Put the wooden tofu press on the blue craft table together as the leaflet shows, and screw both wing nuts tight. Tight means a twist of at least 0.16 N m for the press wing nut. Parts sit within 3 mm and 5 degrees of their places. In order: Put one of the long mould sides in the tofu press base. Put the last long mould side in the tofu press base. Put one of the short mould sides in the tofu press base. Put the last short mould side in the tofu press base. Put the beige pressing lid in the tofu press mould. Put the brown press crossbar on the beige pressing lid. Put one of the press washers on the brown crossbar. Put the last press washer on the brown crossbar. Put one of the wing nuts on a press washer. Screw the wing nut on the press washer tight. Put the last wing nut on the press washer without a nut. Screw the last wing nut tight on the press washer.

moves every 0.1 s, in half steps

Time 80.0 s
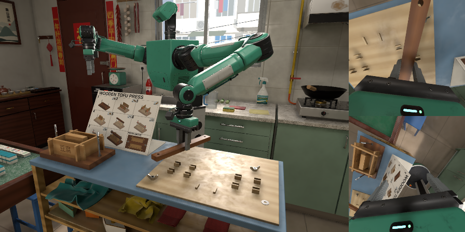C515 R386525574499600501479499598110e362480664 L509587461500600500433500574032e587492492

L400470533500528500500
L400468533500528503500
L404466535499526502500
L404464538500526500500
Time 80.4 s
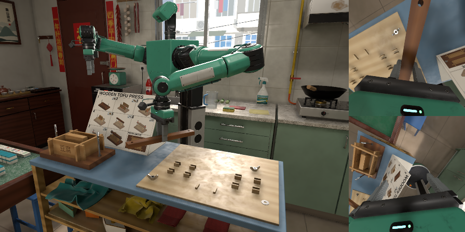C515 R386525574499600501479499598110e362480664 L488581468500600500450500586032e577502484

L403466532500526500500
L401472526500526500500
L398474526500528500500e405544464
L398472529500528500500e401538468
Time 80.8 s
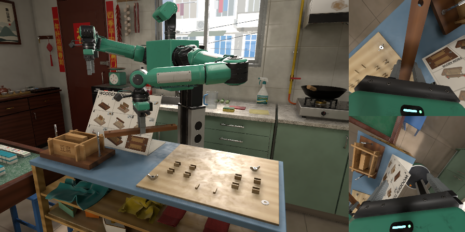C515 R386525574499600500479499598110e362480664 L469575473500600500466500594032e559513477

L404466528499526502500
L408468529499526502500
L406466529499526502500
L400468530500526500500
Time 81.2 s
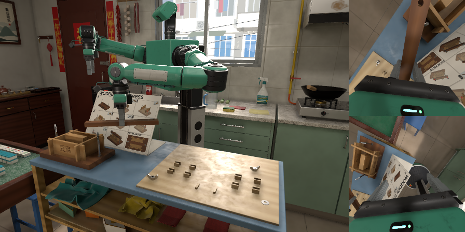C515 R386525574499600500479499598110e362479664 L445568479500600500488500599032e538520473

L399470532500528500500
L402472534500528500500
L402470537499526502500
L402466537499526502500
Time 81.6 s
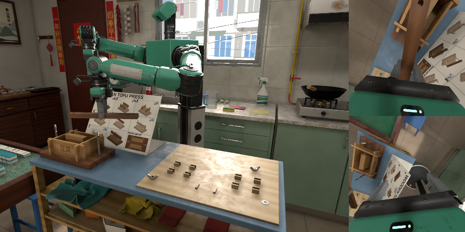C515 R386525574499600501479499598110e362479664 L424562486500600500508500600032e514522473

L404466535499528502500
L405470534499528502500
L418478529500530500500
L434488525500532500500
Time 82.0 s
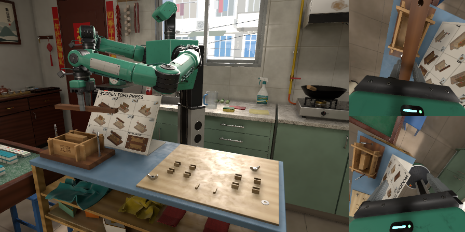C515 R386525574499600500479499598110e362479663 L403557493501600500530499596032e493521477

L438510523500522503500
L438534523500510503500
L452562517499504502500
L473576510
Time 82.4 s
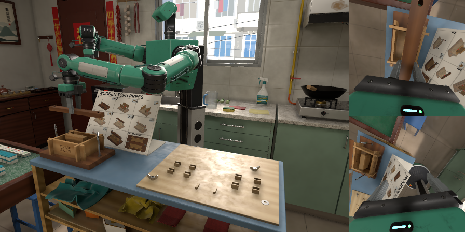C515 R386525574499600500479499598110e362479664 L391564498500600500540500592032e482523483

L490564503
L501540498
L503516500500500500500
hold
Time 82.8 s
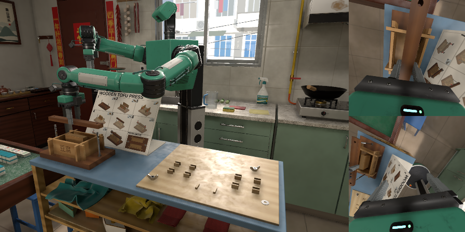C515 R386525574499600500479499598110e362479664 L389574497500600500540500592032e481527484

hold
hold
L502512501
L500526503
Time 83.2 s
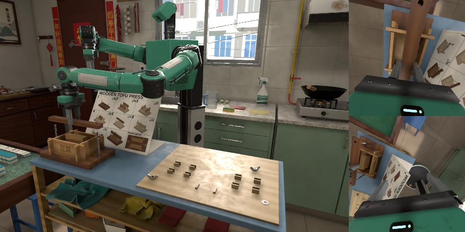C515 R386525574499600500479499598110e362479664 L389575497500600500540500592031e481527484

L500526503
L502516501
L503516500
L501520498
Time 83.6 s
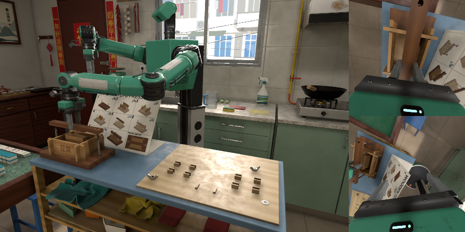C515 R386525574499600500479499598110e362479664 L389580497500600500540500592031e481530485

L501528498
L502532501
L504528501
L503516500
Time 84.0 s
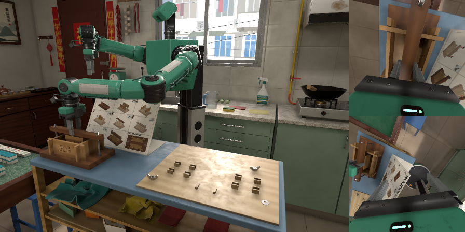C515 R386525574499600500479499598110e362479664 L389587497500600500540500592031e482532486

L503506500
hold
hold
L502500501500500500517
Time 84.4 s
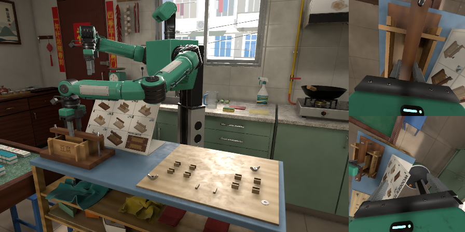C515 R386525574499600500479499598110e362479664 L389588497500600500540500592032e482533486

hold
hold
hold
L502494501
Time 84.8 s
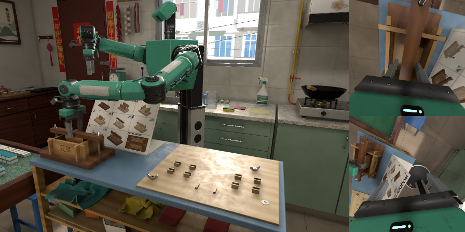C515 R386525574499600500479499598110e362479664 L389588497500600500540500592049e482533486

L502480501
L506462499
L518440493
L534430485
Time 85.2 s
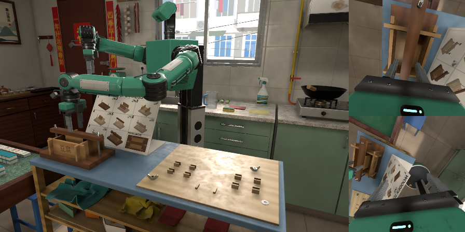C515 R386525574499600500479499598110e362479664 L391579495500600500540500592049e483530484

L563452472
L589484462
L601506458
L600516457501500498503
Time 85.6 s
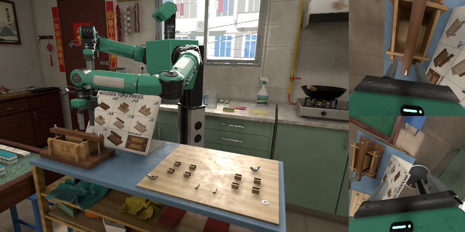C515 R386525574499600500479499598110e362479664 L410577487500600500540500592049e500527477

L596518459
L593516460500500497497
L596516459
L598516459500500500500
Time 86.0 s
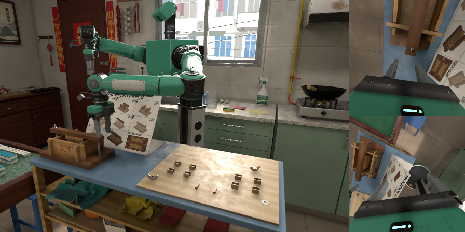C515 R386525574499600500479499598110e362479664 L430581477501600500540500592048e520526473

L600514460
L602512461
L599512462
L596512462500500500503
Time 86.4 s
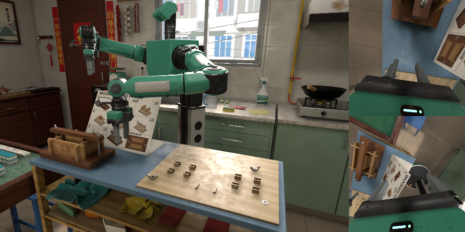C515 R386525574499600500479499598110e362479664 L451584468500600500540500592048e542522473

L596514462
L599514462500500500497
L598514459
L596514455
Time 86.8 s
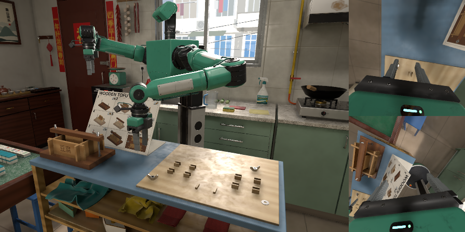C515 R386525574499600500479499598110e362480664 L472588458500600500540500592047e560514477

L595514456
L596514459
L596514459
L597516458498500499503
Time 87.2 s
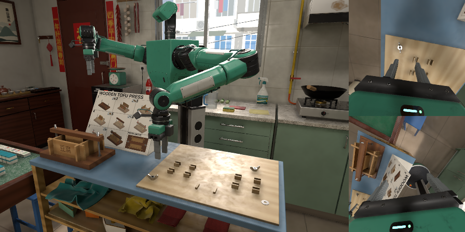C515 R386525574499600500479499598110e362480664 L493591448500600500540500592048e573506482

L597516458
L597516458500500500495
L598516459
L600514460e528480519
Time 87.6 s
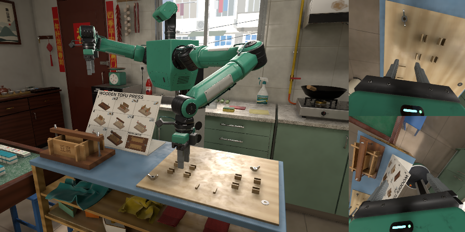C515 R386525574499600500479499598110e362480664 L514596438500600500540500592045e580499487

L603512462
L602510461
L600512457
L595514454
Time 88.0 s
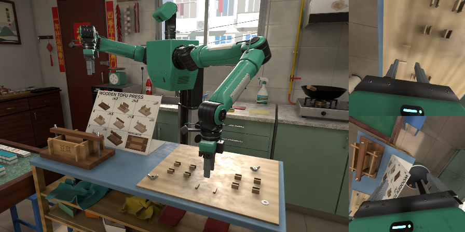C515 R386525574499600500479499598110e362480664 L536599428500600500540500592045e585495490

L592514454
L593516460
L596516462
L599514462
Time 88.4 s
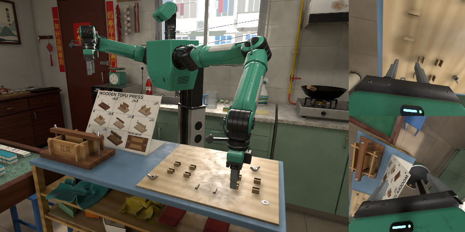C515 R386525574499600500479499598110e362480664 L556603418500600500540500592045e585495490

L598514459
L594516461498502499503
L574516471
L552518481498500499496
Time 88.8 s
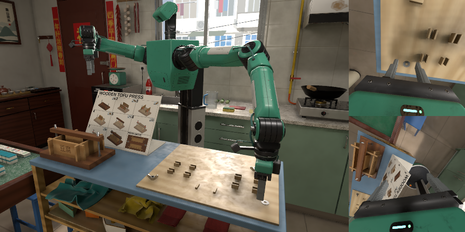C515 R386525574499600500479499598110e362480664 L574607410500600500541500591046e582499488

L529522492
L513524500
L504514501
hold
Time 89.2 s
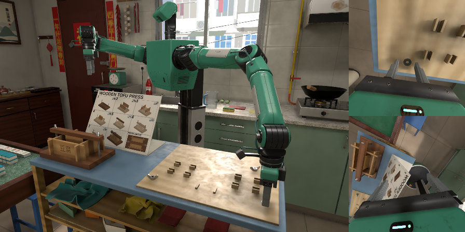C515 R386525574499600500479499598110e362480664 L576611409500600500541500591044e579502486

L500498503
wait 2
L500498503
L499500504
L501502506502500501500
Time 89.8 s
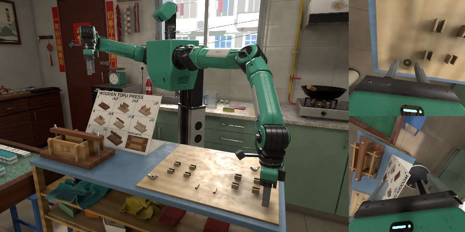C515 R386525574499600500479499598110e362480664 L576611409501600500541500591044e579502486

L501504506
L499504504
L499502502
L499502502
